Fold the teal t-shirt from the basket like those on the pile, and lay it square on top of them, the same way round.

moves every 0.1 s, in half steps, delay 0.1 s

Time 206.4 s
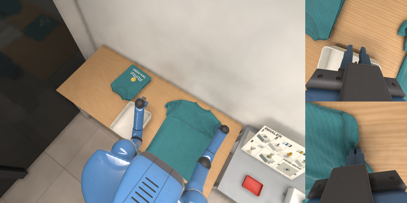C564 R646895362514596522587499450003e590834285 L480856418506588547590516458020e467856330

hold
hold
R500506500498500501500
hold
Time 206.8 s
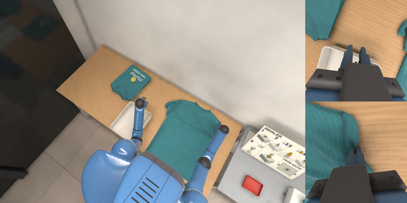C564 R646895362514596522587499450003e590834285 L480856417506588547590516458020e467856330

hold
R496496501503498498500
R492482503505498494500
R487466506508496490500
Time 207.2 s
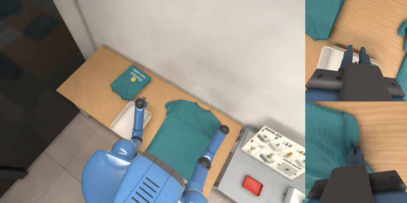C564 R645894362514596524587499451003e590834284 L480856418506588547590516458020e467856330

R486454508508494487500
R485452506506492481500
R485456506504492475500
R488462504502492472500
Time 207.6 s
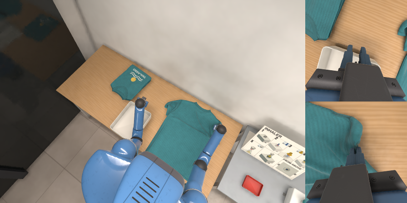C564 R642884363525592529589491455003e584840281 L480856418506588547590516458020e467856330

R490466502500494468500
R491468501499494467500
R490468502498494465500
R491470504498494465500
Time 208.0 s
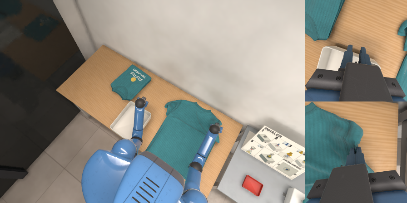C564 R640877364544584531586470459003e577846278 L480856418506588547590516458020e467856330

R493474505496494466500
R496478505494494467500
R495480506491496470500
R493480505485500471500
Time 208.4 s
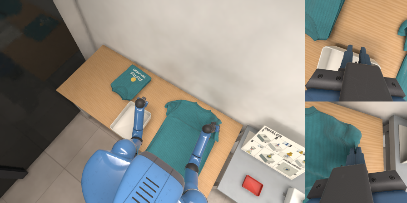C564 R639872365563572530577448465003e571849277 L480856418506588547590516458020e467856330

R495480503479504473500
R494482502477506474500
R494482502477506474500
R495482503477506474500
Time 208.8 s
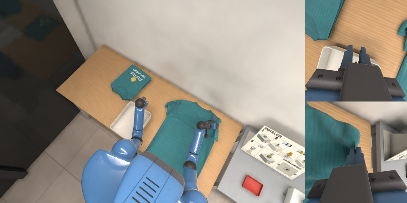C564 R637868366577562518564428473003e567847280 L480856418506588547590516458020e467856330

R495482503477506474500
R494482502477504474500
R494484502477504474500
R494486502477506474500
